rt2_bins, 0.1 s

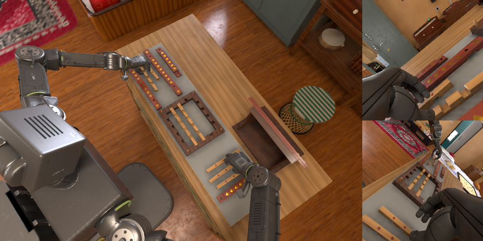R 459 -266 151, 0 1 -100, 18 98 1, 22, tips 13 22 105, 19 56 106, 5 56 105, -8 34 56, -18 33 50. L 516 354 55, 20 -10 -97, -96 15 -21, 19, tips 13 -23 105, 20 -54 105, 5 -55 105, -8 -33 56, -17 -32 50. Base. Camera 215 -252 1041, 24 27 -93, 74 -68 -1

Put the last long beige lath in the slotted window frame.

0 128 128 128 128 128 128 186 128 128 128 128 128 128 128 128 128 128 128 128 128 128 128 128 128 128 128 128 128 213 128 133 129 128 125 129 128 126 129 128 127 130 128 127 129 128 128 128
